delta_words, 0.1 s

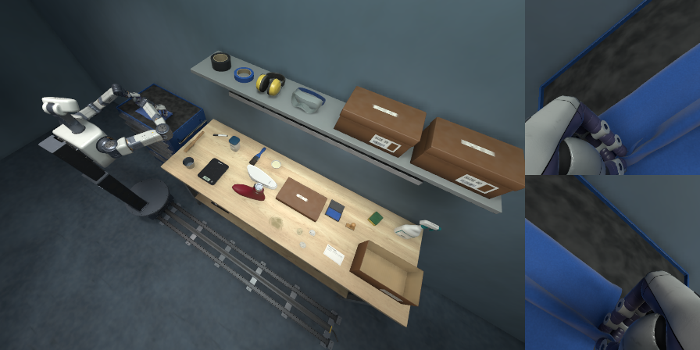R -846 1228 1311, -3 100 -4, 48 5 87, 1, tips 15 30 124, 20 47 125, 4 46 125, -12 47 122, -27 49 110. L -1090 1231 1446, -3 100 -5, -48 -5 -88, 0, tips 15 -36 125, 22 -50 126, 4 -51 125, -12 -47 122, -27 -48 109. Base. Camera 1342, 4 87 50, 100 -5 0

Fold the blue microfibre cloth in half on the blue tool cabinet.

R left 2 down 7 near 2 tipaway 5 tipright 3 close 1t501514496i499492497m500497499l500500500 L left 4 down 7 near 3 tipaway 5 tipright 3t502484494i499509497m500503498r500499500l500500500 B500500500
